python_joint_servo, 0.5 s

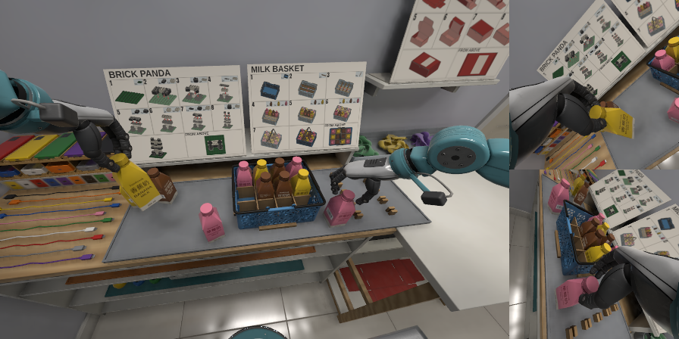R joints 78 92 -72 129 91 -50 -6, 408 -317 142, 0 0 -100, 74 67 0, 46, tips 15 16 125, 21 77 125, 4 77 125. L joints 118 58 -83 125 78 -85 62, 477 212 290, 0 0 -100, -100 9 0, 22, tips 15 -28 124, 22 -66 125, 4 -65 125. Torso joints 256. Camera 170 -14 515, 71 -13 -69, -18 -98 0
right.servo_j([1.362, 1.598, -1.264, 2.246, 1.595, -0.868, -0.106])
right.gripper.move(0.046)
right.move_thumb(0.015, 0.016, 0.125)
right.move_index(0.021, 0.077, 0.125)
right.move_middle(0.004, 0.077, 0.125)
left.servo_j([2.060, 1.006, -1.454, 2.173, 1.362, -1.491, 1.087])
left.gripper.move(0.022)
left.move_thumb(0.015, -0.028, 0.124)
left.move_index(0.022, -0.066, 0.125)
left.move_middle(0.004, -0.065, 0.125)
torso.move(0.256)

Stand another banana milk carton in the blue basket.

right.servo_j([1.364, 1.601, -1.262, 2.248, 1.599, -0.869, -0.107])
right.move_thumb(0.015, 0.017, 0.124)
left.servo_j([2.039, 0.862, -1.435, 2.110, 1.382, -1.429, 1.014])
left.gripper.move(0.008)
left.move_thumb(0.018, -0.056, 0.114)
left.move_index(0.020, -0.048, 0.119)
left.move_middle(0.004, -0.055, 0.121)
